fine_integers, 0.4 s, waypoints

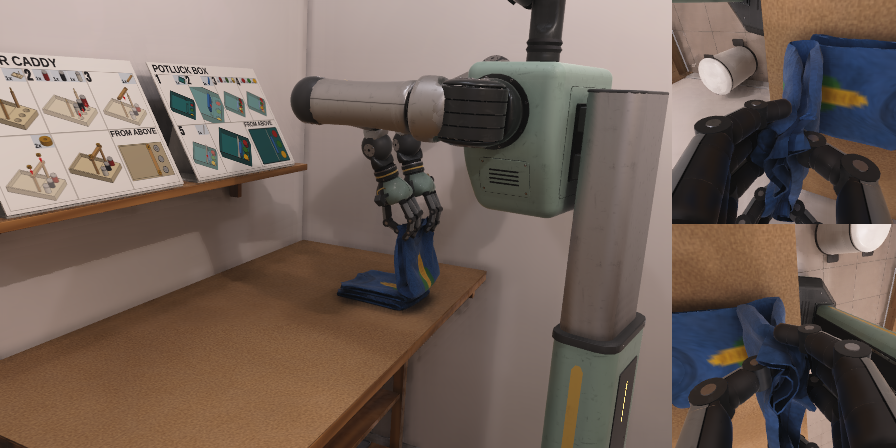R 422 -236 993, -32 -4 -95, -93 -17 32, 4, tips 0 -8 142, 23 1 143, 0 13 148, -23 6 145. L 405 -112 999, -30 -23 -93, 94 9 -32, 4, tips 0 9 142, 23 -3 144, 0 -13 148, -23 -4 145. Base. Camera -416 1183 1363, 62 -76 -22, -77 -64 4
42171,-23551,99347,22066,-18553,-3313,357,0,-797,14240,2303,140,14330,0,1330,14765,-2303,616,14511,40535,-11240,99924,-19873,-22660,5778,377,0,851,14239,2303,-329,14382,0,-1296,14766,-2303,-441,14476,0,0,0

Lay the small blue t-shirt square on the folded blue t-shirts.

50761,-21245,91384,22529,-18372,-4083,0,0,199,13799,2303,107,14313,0,85,14281,-2303,180,14334,48743,-9028,91281,-19455,-22801,5420,0,0,-142,13763,2303,-177,14316,0,2,14268,-2303,-135,14347,8,-15,-4
